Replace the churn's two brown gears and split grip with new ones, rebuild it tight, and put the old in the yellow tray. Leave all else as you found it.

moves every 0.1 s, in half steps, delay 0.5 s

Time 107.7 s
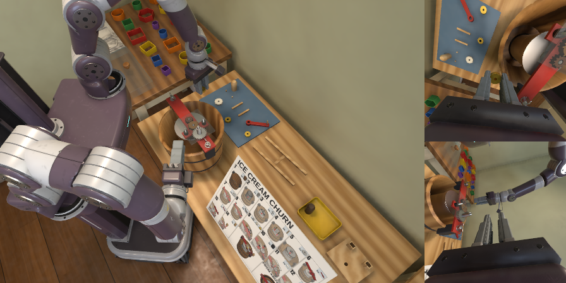C559 R464674353505500600500400500017e449607297 L478715436499600498429498430023e452593427

L510596512503512496500
L503574505
L500560500500504498500
L500548500
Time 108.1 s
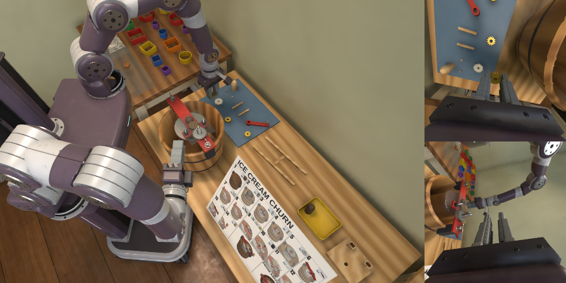C559 R464674353505500600500400500017e449606297 L485741447499600499420499441023e464618437

L500540500
L500532500
L498526500
L498514500
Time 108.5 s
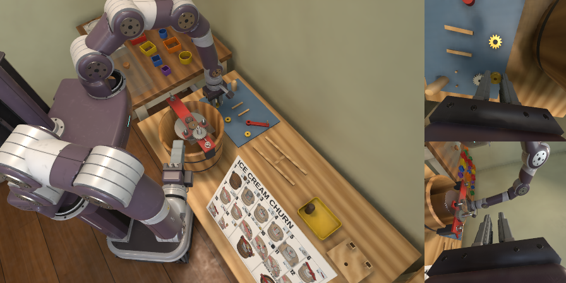C559 R464674353505500600500400500017e449606297 L487759448500600499416500445023e467635440

L498504500
hold
hold
R500524502 L498502500500500500515
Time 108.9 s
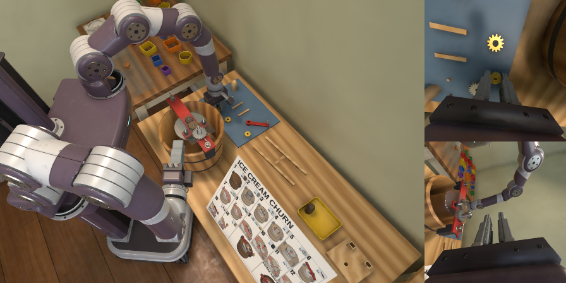C559 R464674353504500600500400500017e449606297 L487767449500600499416500446023e468643440

R499554504 L498500500
R501578508 L500482500
R502594511 L498458500
R501598514 L498440500500504500500
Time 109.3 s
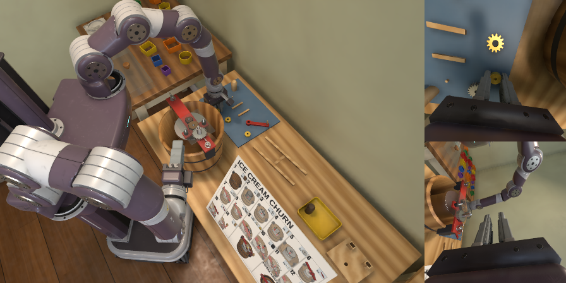C559 R464674352504500600500400500017e450607297 L487767449500600500416500446023e468643440

R498594522 L499426496500510500496
R499574538 L499408482500530500500
R500554555 L502390468500556500500
R502530557 L500380453500582502500
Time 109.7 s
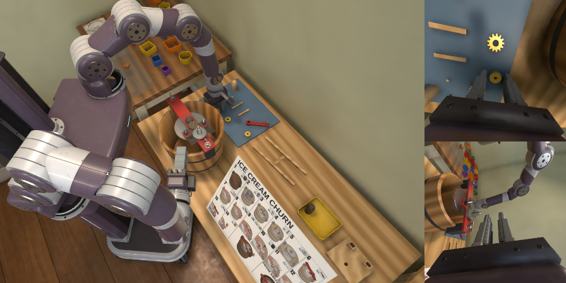C559 R465690354504500600500400500017e456622297 L487764449501600500416500446038e468639440

R503516551 L496378444500600502500
R502506545 L493380438500610502500
R501502541 L491384435500612502500
R502498535 L492388433500612502500
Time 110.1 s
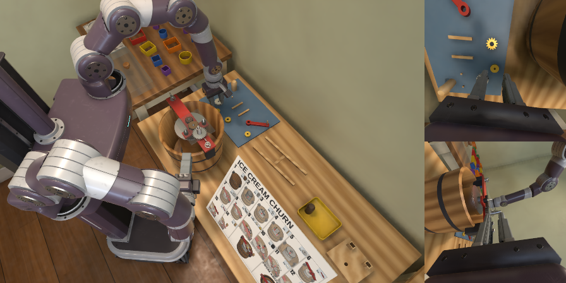C559 R465707363504499600500400499017e461639304 L487744445502600500406502466034e465621436

R501498531 L490392431500612502500
R499498518 L487400428500612502500
R499498504500500500483 L485408426500612502500
L480422421500612502500
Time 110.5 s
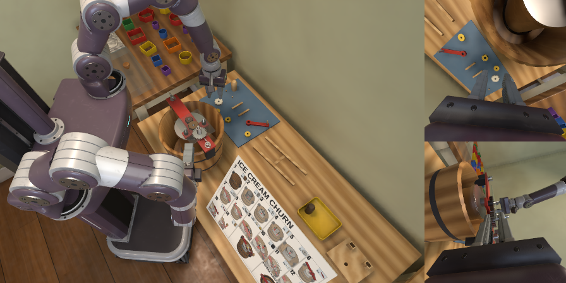C559 R466709373504500600500400500017e462641314 L487719433501600500409501542034e457599425

R498498498 L474436420500612502500
L468452419500612502500
R498498500 L464466416500612502500
L460476418500600502500
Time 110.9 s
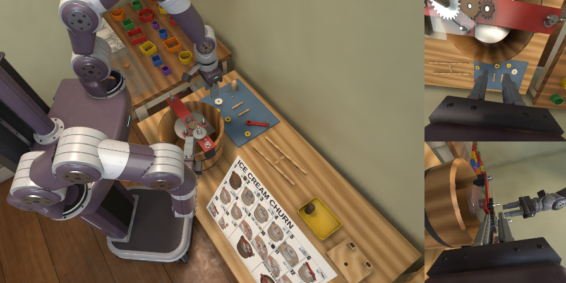C559 R466709377504500600500400500015e462641318 L484698418502600500470500595034e444583414

R498496500 L459482423500586502500
R498486500 L466486441500560502500
R498474502 L477492461498532502500
R498466502 L488496477498514502500
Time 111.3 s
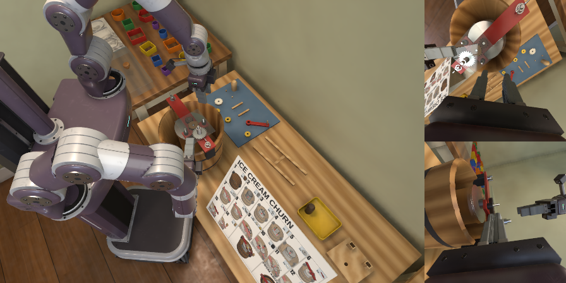C559 R466709377504500600500400500003e462641318 L478687401501600500550499587034e433576406

R498462502
R498462500 L498498500
R498466500
R498478500
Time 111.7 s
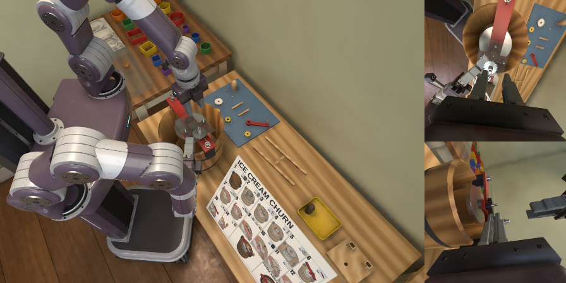C559 R466706377504500600500400500003e462638319 L472684388501600500583499556034e428574401

hold
hold
R498498500
hold
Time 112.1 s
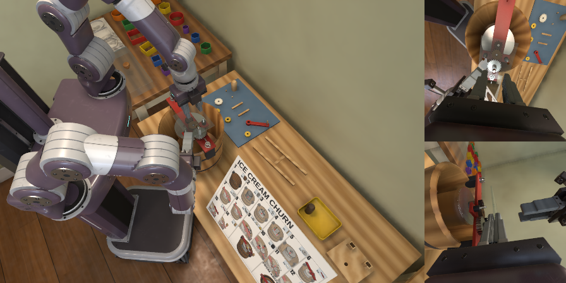C559 R466699377504501600500400500003e461630318 L471684387500600500584500554034e428574401

hold
hold
R496498497
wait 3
R509482485
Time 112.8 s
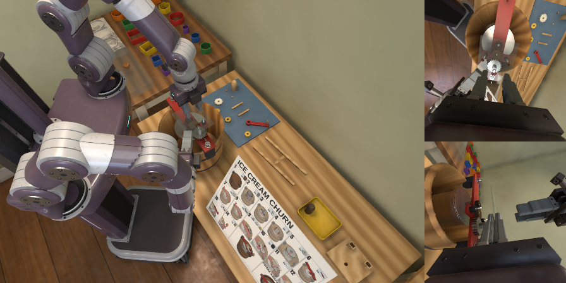C559 R466698377504500600500400500003e461630318 L471684387500600500584500554034e428574401

R523464463
R540448434
R555438408 L496500499
R563434400 L490514508
R563436402 L484530520
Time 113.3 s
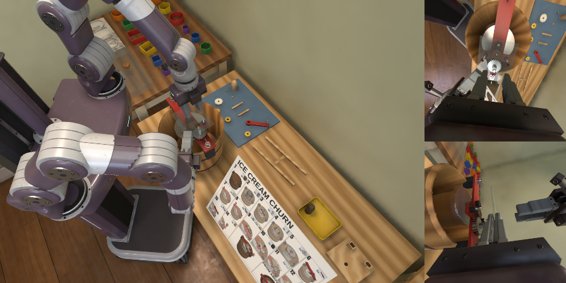C559 R466698377504500600501400500003e460628317 L471684387500600500584500554034e428574401

R559438411 L479542529
R553444422 L477546535
R537458444 L475550538
R523472465 L475550536
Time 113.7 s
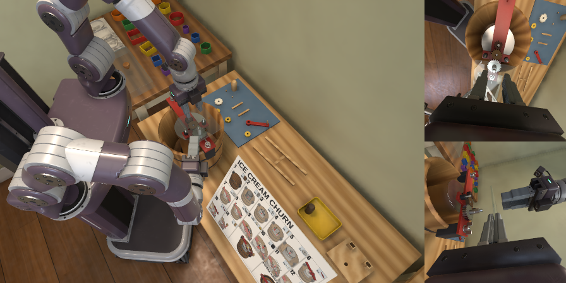C559 R476686361504500600500400500003e459618303 L471685387500600500584500554034e428574401

R511484484 L481540529
R503494496 L486526522
L492512513
hold
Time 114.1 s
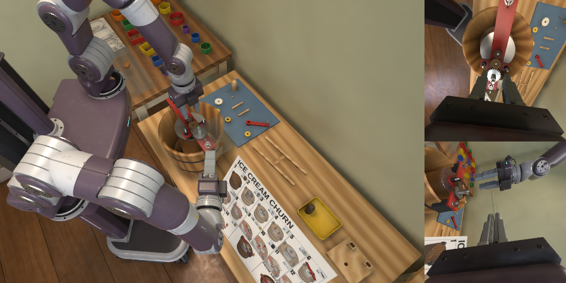C559 R488674342504501600500400501003e456613293 L467694394500600500584500554034e433578402

hold
hold
L498524500
L496546501
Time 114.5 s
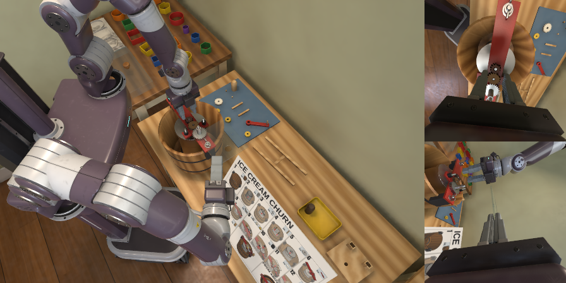C559 R491672339504500600500400500003e456612292 L464702399500600500584500554034e436581404

L498548502
L498536502
L498518502
hold
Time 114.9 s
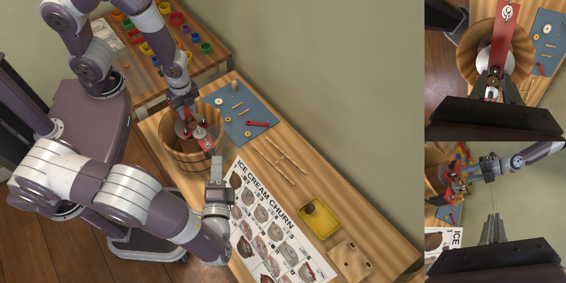C559 R491672339504500600500400500003e456612292 L464703399500600500584500554034e438582403

hold
L498500502500500500466
L498500502
hold
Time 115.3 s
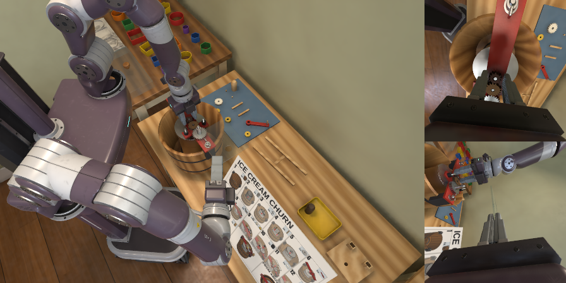C559 R491672339504500600500400500003e456612292 L464712399500600500584500554034e444588403

hold
L498496500
L498486500
L498474500
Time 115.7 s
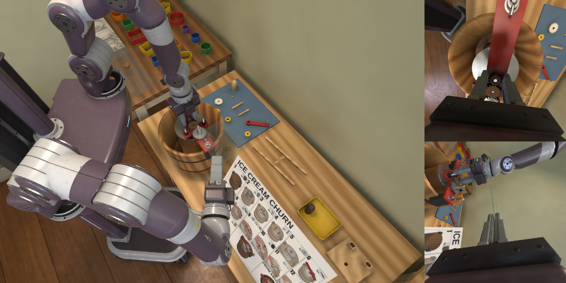C559 R491672339504500600500400500003e456612292 L463713400500600500584500554023e445588403

L498466500
L500464500
L498478502
L498492502
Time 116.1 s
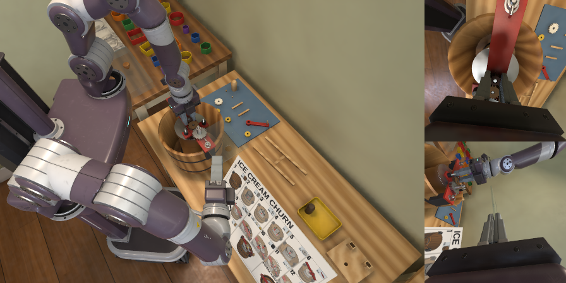C559 R491672339504500600500400500003e456612292 L463712399500600500584500554023e444587403

hold
hold
L512482500500498498500
L533464500501496496500
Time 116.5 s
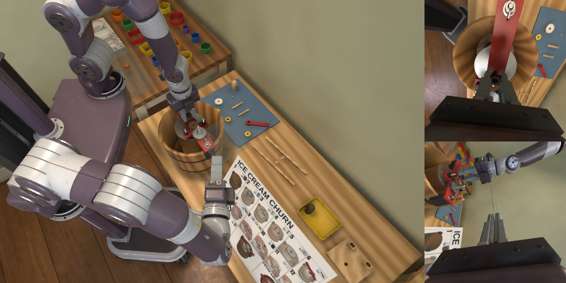C559 R491672339504500600500400500003e456612292 L464705399500600500584500554023e439583403

L571456499499492494500
L605462495497490491500
L622488490496490489500
L625518484497490485500
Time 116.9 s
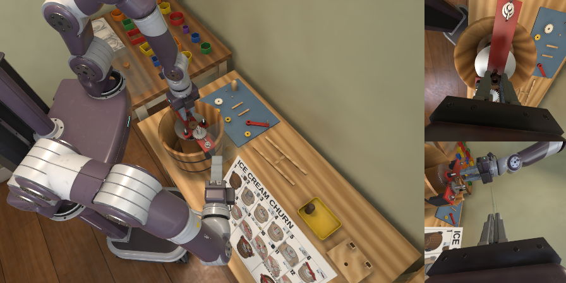C559 R491672339504500600500400500003e456612292 L464705399500600500584500554023e438582404

L617548481497492485500
L610570475497494483500
L601586472497494483500
L595594470497496485500
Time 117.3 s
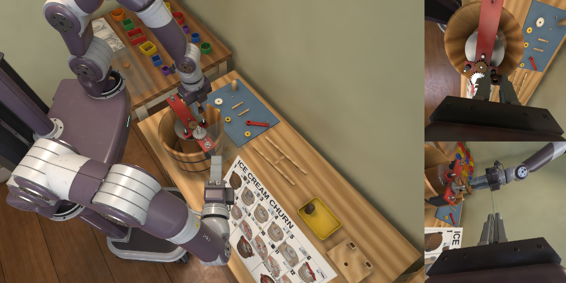C559 R491672339504500600500400500003e456612292 L482697398505600499580497559023e443583404

L592598466497496485500
L590598465497496485500
L581590470496498487500
L569572476498500489500
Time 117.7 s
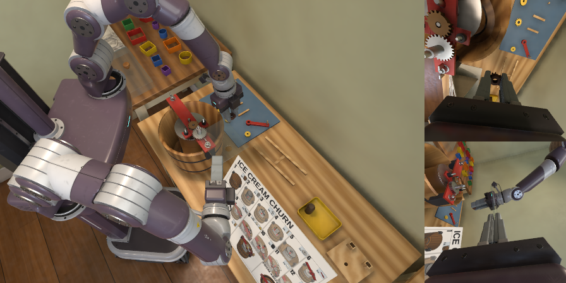C559 R491672339504500600500400500003e456612292 L507709394514599498576491564023e460599401

L548548484497500491500
L528532491
L513514496
L502502498500500498500
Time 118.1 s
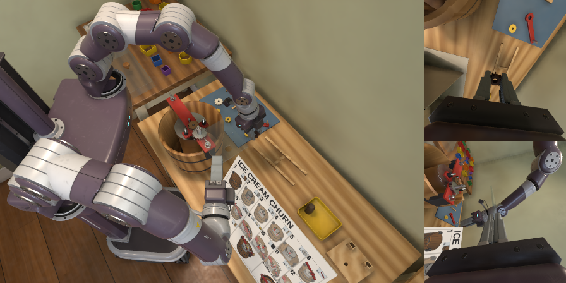C559 R491672339504500600500400500003e456612292 L528730387521598496573486567023e473623397

hold
hold
hold
B505496498
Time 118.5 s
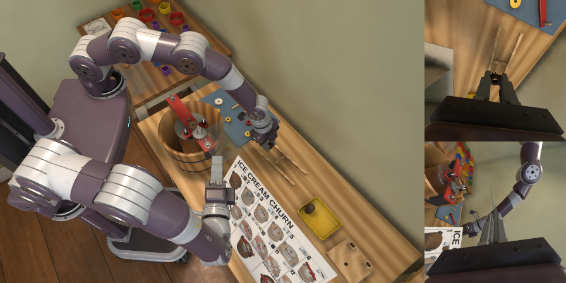C559 R491672339504500600500400500003e456612292 L537740384525597495573484567023e476634396

B514488495
B524480491
B532473488
B539466485
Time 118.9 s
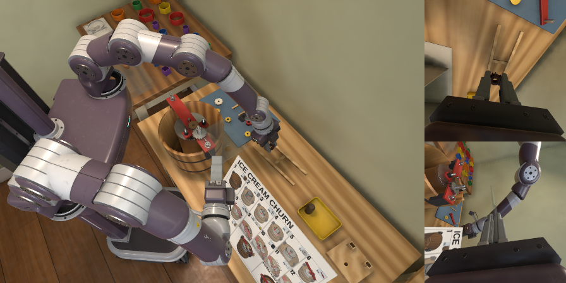C559 R491672339504500600500400500003e456612292 L537740384526597495573484567023e476634395

B544462484
B547459482
B548458481
B546459482
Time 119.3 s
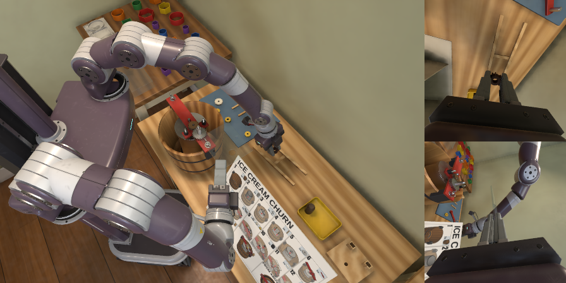C559 R496672331506500600500400500003e463613282 L544740375526596494574484565023e485634384

B544462483
B539467485
B532473488
B523480492
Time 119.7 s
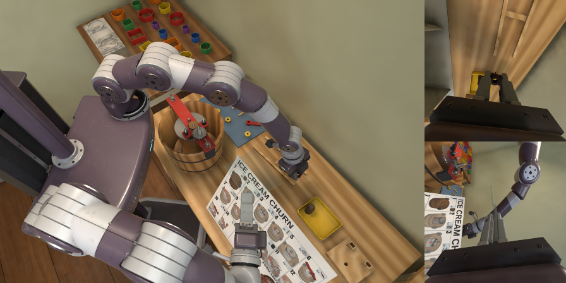C559 R513672306511500599500400500003e476612259 L563741347525597494577484562023e504634360

B513488495
hold
hold
hold
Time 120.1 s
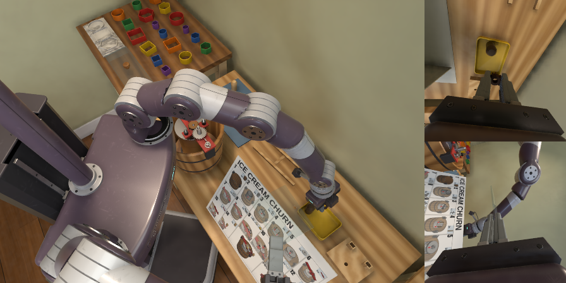C559 R526672282516500599500400500003e487612238 L578741321525597493580484558023e519633338

hold
hold
hold
hold
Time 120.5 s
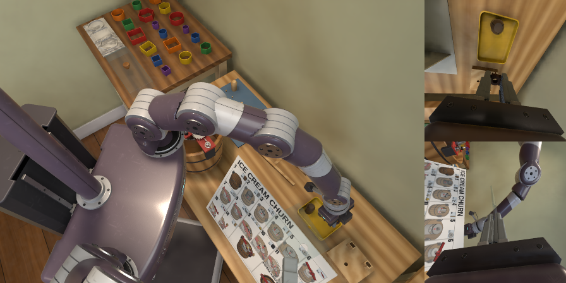C559 R529672276517500599500400500003e489612234 L581740314525597492581484557023e522633334

hold
hold
hold
L498500500
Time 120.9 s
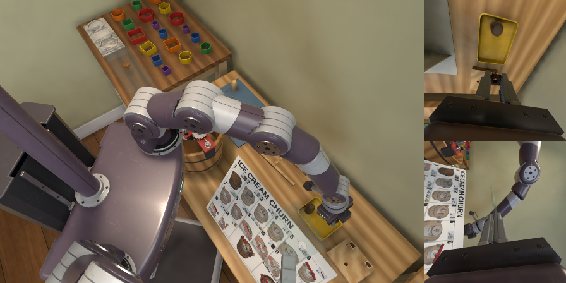C559 R529672276517500599500400500003e489612234 L581741314525597492581484557023e522634334

L498508502
L496538504
L494566504
L494566504
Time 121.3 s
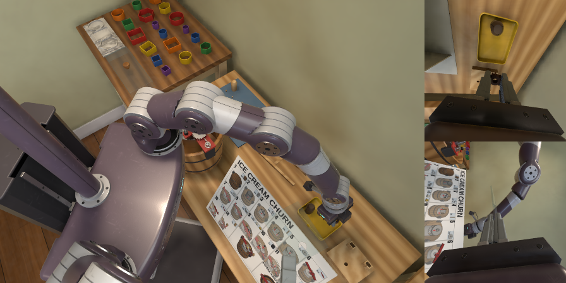C559 R529672276517500599500400500003e489612234 L581740314525597492581484557023e522634334

L496548502
L496524500500502500500
hold
hold
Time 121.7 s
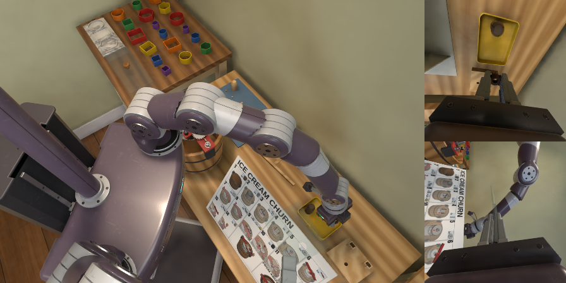C559 R529672276517500599500400500003e489612234 L581746315524597492581484557023e523641334

hold
L500518502
L504538500500498500500
L504542500
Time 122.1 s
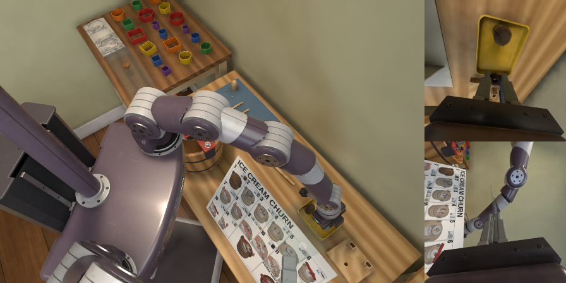C559 R529672276517500599500400500003e489612234 L581755315524597492581484556023e523647334

L502536502
L500532502
L498526500
L498514500
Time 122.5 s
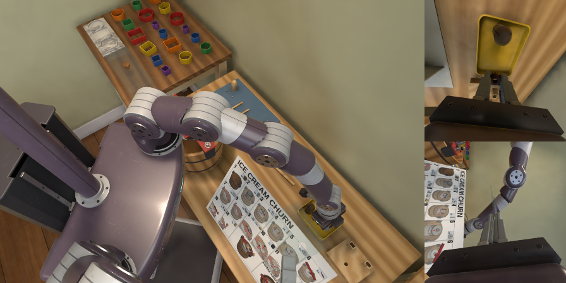C559 R529672276517500599500400500003e489612234 L581758315524597492581485556023e523652334

hold
hold
hold
L496498502500500500515
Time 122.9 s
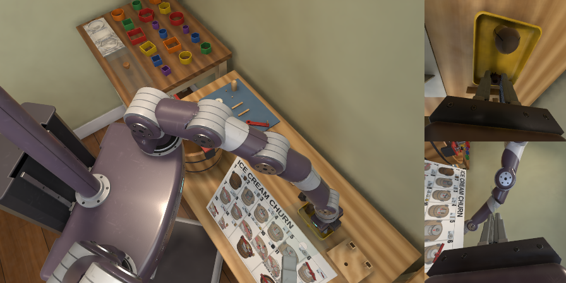C559 R529672276517500599500400500003e489612234 L581767315524597492581484557023e522661334

L498498502500500500509
hold
hold
L498486500
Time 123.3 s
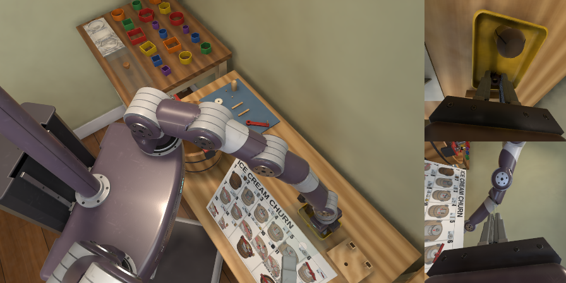C559 R529672276517500599500400500003e489612234 L582768314524597492581484557023e522661334

L496466500
L494448502
L492438502
L480426507500500502508
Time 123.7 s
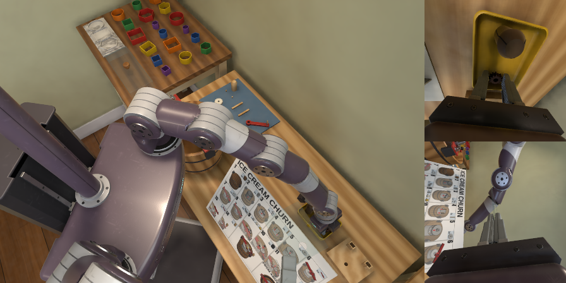C559 R529672276517500599500400500003e489612234 L581768315524597492581484557032e522662334

L457410518502502506500
L439398529504502508500
L428392537504502510500
L422390540505502512500
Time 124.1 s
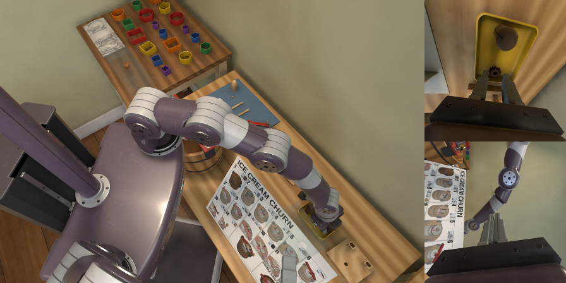C559 R529672276517500599500400500003e489612234 L581759314525597492581484557032e523650334

L422392540505502514500
L422394538505502514500
L420398534503502514500
L414400532503502514500
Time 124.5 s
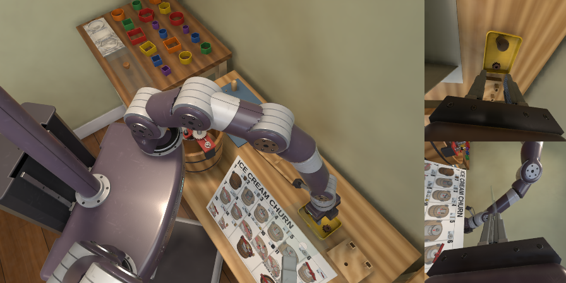C559 R529672276517500599500400500003e489612234 L569738320521598493582486555040e519624336

L406404529505504514500
L399412525505506514500
L389422521505510512500
L389438517505510512500
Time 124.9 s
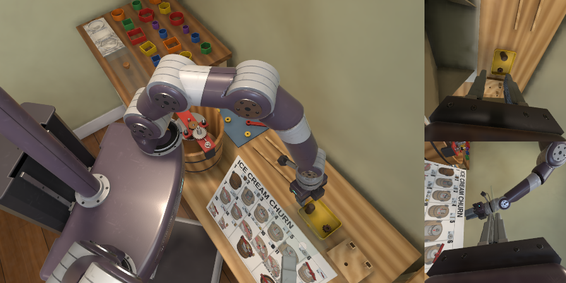C559 R529672276517500599500400500003e489612234 L553715328513599496584491554040e507600341

L397452513504510510500
L420466508502510508500
L446478505
L468488502500504504500
